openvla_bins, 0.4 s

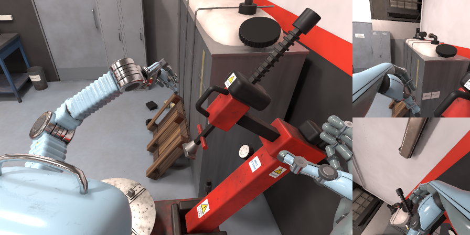R 217 38 372, -57 -61 56, 82 -34 46, 108, tips 16 23 126, 25 155 127, 7 155 127, -11 156 122, -28 156 103. L -7 -112 816, 65 57 50, 7 61 -79, 44, tips 16 -59 127, 25 -119 127, 6 -119 127, -11 -120 122, -28 -123 106. Camera 2012, 0 -80 -60

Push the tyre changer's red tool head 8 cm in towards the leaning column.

128 128 128 128 128 128 255 128 128 128 128 128 128 128 128 128 128 128 128 128 128 128 185 140 157 121 102 156 104 128 128 128 128 128 128 128 128 128 128 128 128 128 128 128
